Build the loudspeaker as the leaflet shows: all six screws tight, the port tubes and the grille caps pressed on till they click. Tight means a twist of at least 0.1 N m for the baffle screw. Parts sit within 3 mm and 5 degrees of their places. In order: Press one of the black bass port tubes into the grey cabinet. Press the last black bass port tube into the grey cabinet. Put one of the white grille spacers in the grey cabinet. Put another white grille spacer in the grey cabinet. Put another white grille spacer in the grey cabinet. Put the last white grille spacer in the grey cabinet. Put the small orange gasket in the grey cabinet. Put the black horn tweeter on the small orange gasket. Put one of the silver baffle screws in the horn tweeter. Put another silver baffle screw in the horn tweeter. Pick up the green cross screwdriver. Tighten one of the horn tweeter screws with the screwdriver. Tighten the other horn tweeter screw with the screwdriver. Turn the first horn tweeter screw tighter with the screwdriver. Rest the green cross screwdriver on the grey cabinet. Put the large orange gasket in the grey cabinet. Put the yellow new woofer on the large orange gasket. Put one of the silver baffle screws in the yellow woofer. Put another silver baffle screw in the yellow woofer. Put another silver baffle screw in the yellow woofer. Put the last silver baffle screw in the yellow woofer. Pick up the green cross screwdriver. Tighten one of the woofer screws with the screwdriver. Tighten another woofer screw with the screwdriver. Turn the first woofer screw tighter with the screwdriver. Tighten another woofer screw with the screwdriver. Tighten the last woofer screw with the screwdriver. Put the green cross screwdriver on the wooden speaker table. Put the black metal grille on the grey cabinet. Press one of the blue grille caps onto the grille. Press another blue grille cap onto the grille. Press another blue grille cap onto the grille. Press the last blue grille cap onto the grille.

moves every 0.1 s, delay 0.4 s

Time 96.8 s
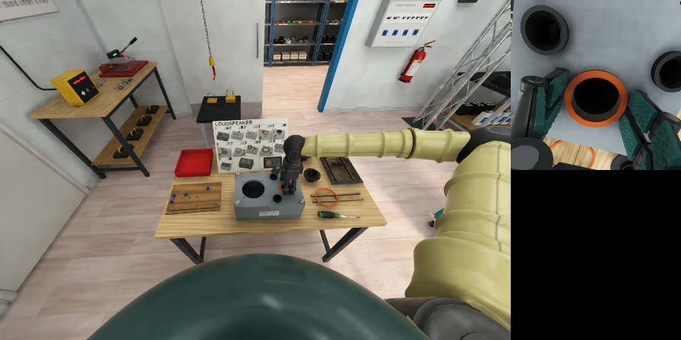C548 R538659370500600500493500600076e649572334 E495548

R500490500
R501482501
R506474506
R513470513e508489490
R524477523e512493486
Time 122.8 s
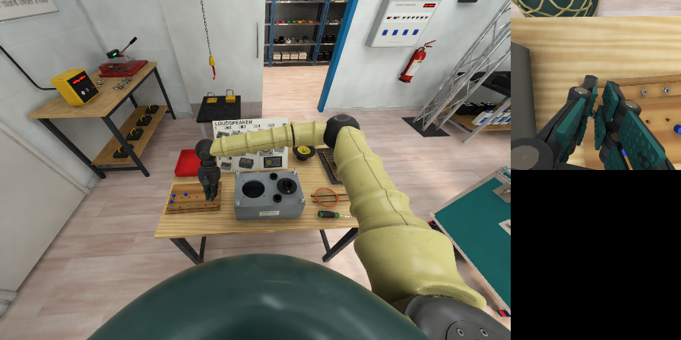C548 R453663362492597476405499531010e573585371 E495548

R538481511500532500500e548484483
R539491511500533500500e547491481
R540496511500534500500e546494479
R540499510499534500500e544494478
R540497511500534499500e540494478
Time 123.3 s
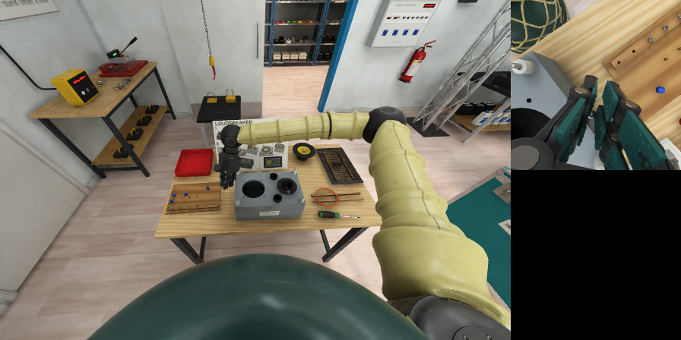C548 R472649367480597484437499578010e600576365 E495548

R540498511500534499500e538496477
R541499510500534499500e537496476
R541497511500534499500e535496476
R540498510500535499500e531498477
R540499510500535499500e529499477
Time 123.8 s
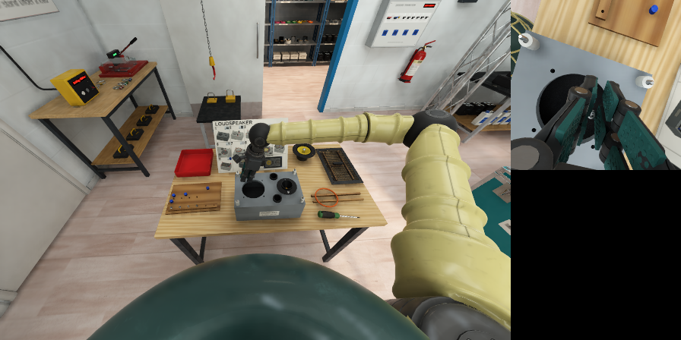C548 R494647373474597499495500600010e624571354 E495548

R541498511501534500500e528498476
R540499511501534500500e524499478
R538500509500532499500e520500481
R534502508500529499500e516502484
R527503507500523499500e512500488
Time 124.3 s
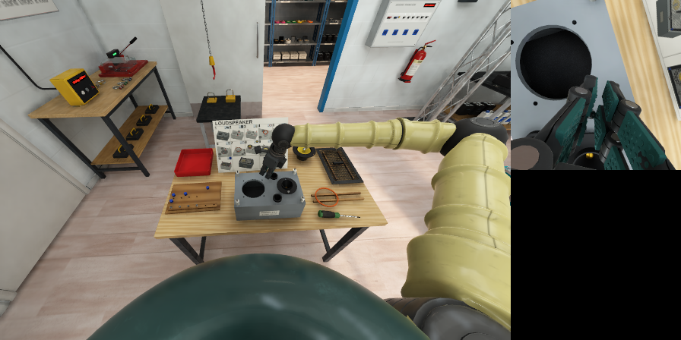C548 R516645379478597514556500583010e642570341 E495548

R519507505500516499500e507504493
R510506503500509499500e503503497
R503504501500504500500
hold
hold
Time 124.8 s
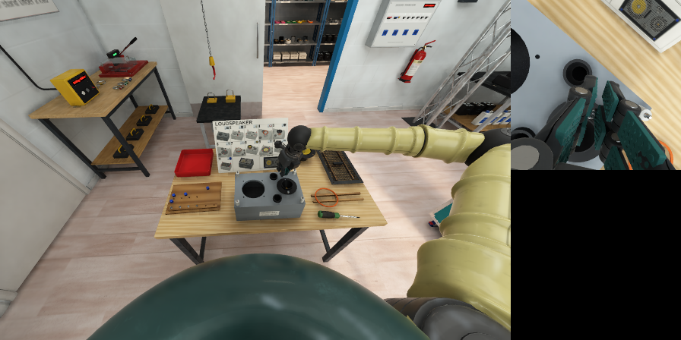C548 R534647383488597523590500544010e652571331 E495548

hold
hold
R500505499
R501509498
R501509498
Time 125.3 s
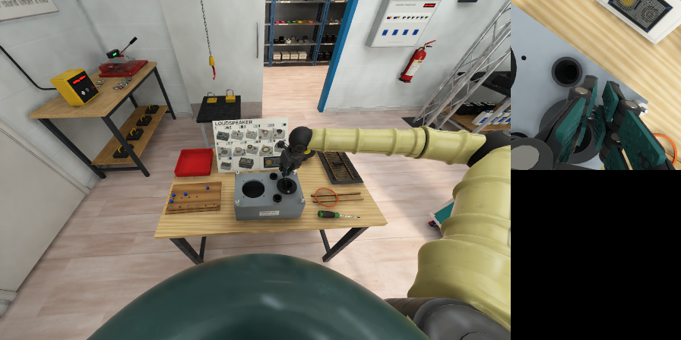C548 R536648384490597524592500539010e653572330 E495548

R500506499
R499504499
R499503500
hold
R500500500
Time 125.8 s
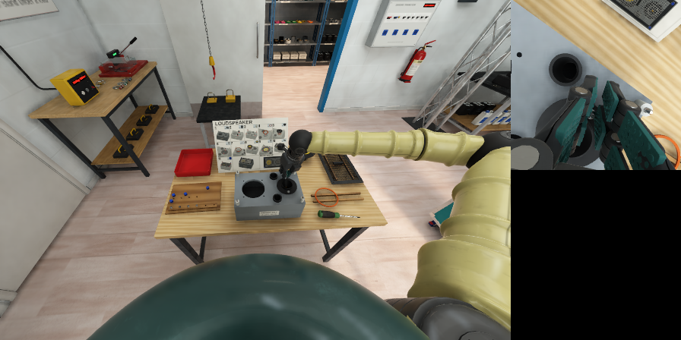C548 R536651383490597524592500539010e653572330 E495548

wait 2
R499501499
R499502499
R499502500
R500501500
R500501500
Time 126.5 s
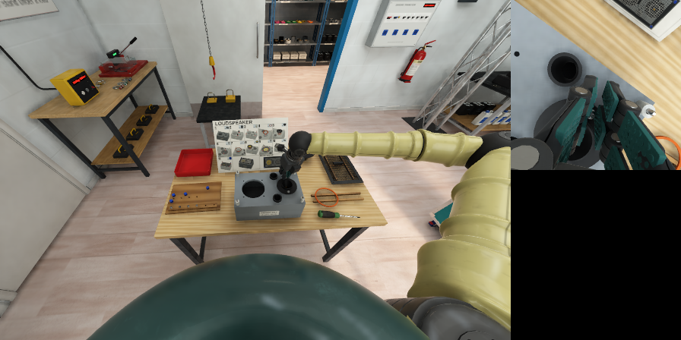C548 R536652384490597524592500539010e653573330 E495548

R500502500
R500502500
R500501500
hold
hold
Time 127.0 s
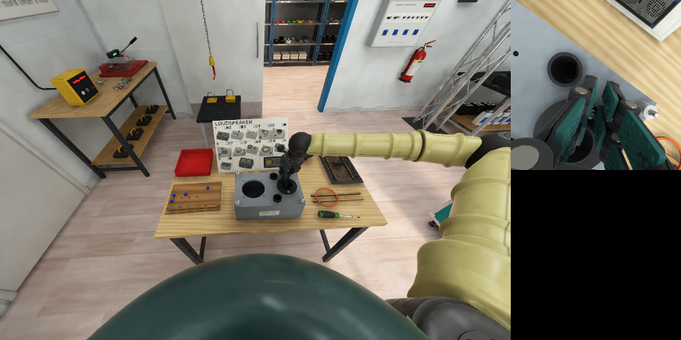C548 R536653383490597524592500539010e653573330 E495548

hold
R500500500
R500499500
R500498500
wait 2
R500499500500500500538
R500500500
hold
R499500500
R499499500
R499497500
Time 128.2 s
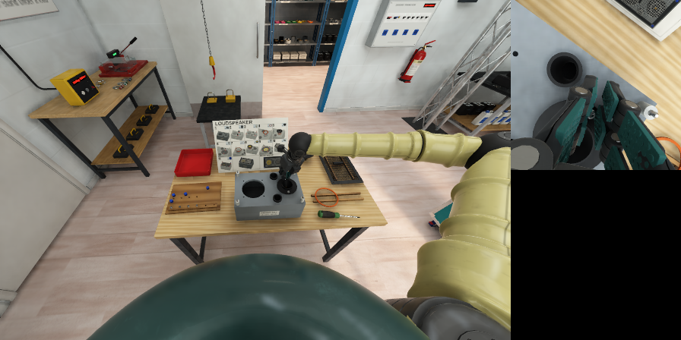C548 R536653383489597524592500539010e653573330 E495548

R499490500
R501482498500499499500e503494497
R508479493497494498500e508494491
R518481486493488497500
R527489480490481495500
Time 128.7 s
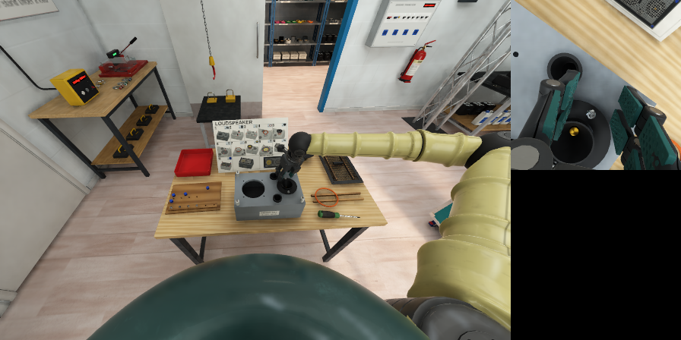C548 R536653384490597524592500539048e653573330 E495548

R533498476489477493500
R535507474489476491500
R536510474489475490500
R536511474490475489500e511503486
R537514474491476488500e510505487
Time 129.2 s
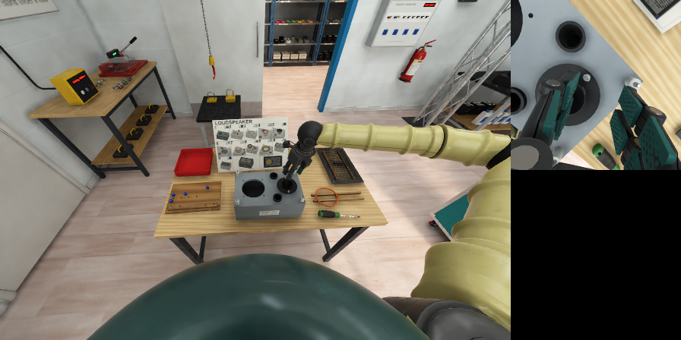C548 R545644377492599512582500557048e658568324 E495548

R535521476492477488500
R532526477493478488500
R531530479495479488500
R530533480496480489500
R526532482497482490500e504512495
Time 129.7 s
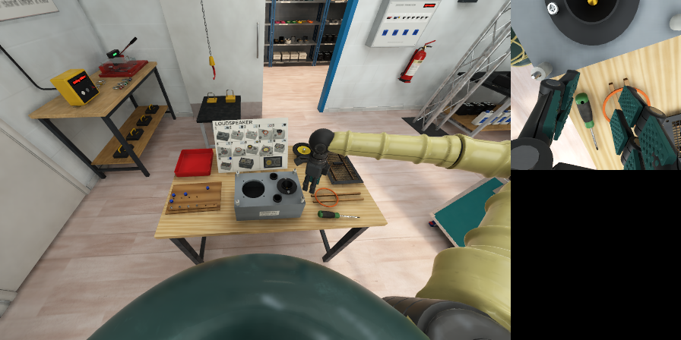C548 R565650364509599495549500587048e665569315 E495548

R522528484498485491500
R516521488499489493500
R510513493500492495500
R505506496
R502502498
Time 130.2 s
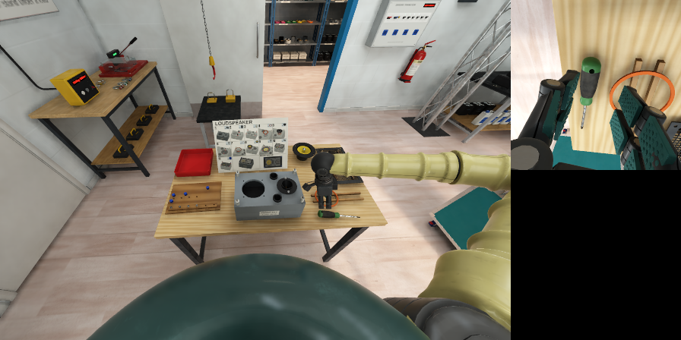C548 R580667354530595495515501599048e667574311 E495548

hold
R499500500
R499501500
R501507499
R504514498
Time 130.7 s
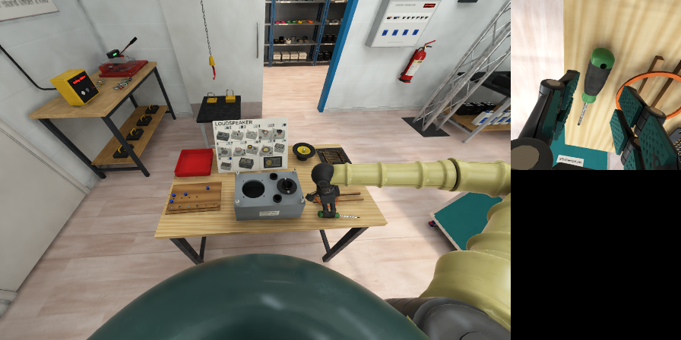C548 R584672351535594498506500600048e668576310 E495548

R507521498
R508525499e501509498
R507524499e500510499
R504520499e498510501
R502513499
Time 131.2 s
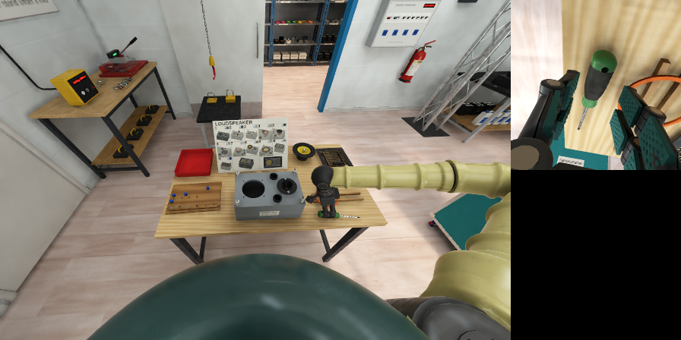C548 R585677350535593498506500600048e668576310 E495548

R501508500
R500503500
hold
hold
hold
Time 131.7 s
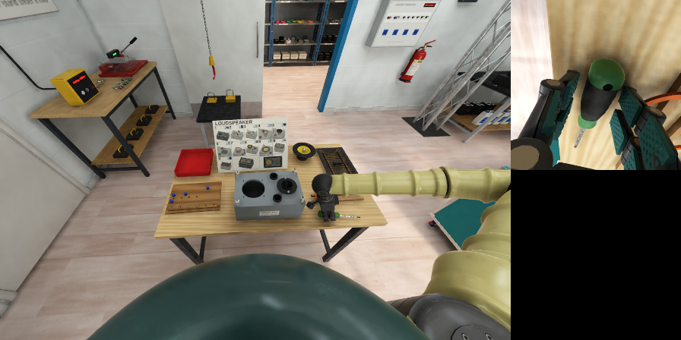C548 R588687350535593497506500600048e668580310 E495548

hold
hold
R499499500
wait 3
R500500499500500499460
R500500500500500499460
R499500500500500500460
R499500500500500500466
hold
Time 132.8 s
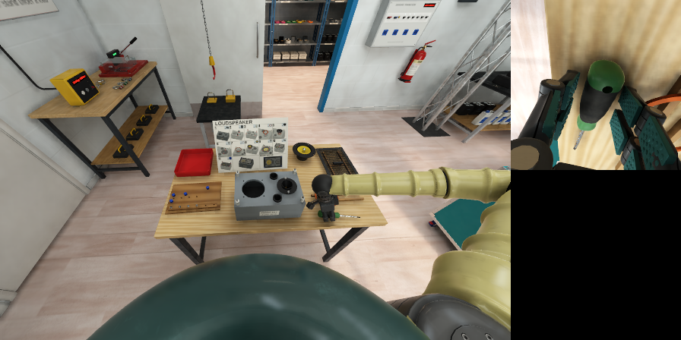C548 R588687350535594498506500600048e668580310 E495548

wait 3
R500499500
R500498500
R499493500
R499486500
R495477500500498503500
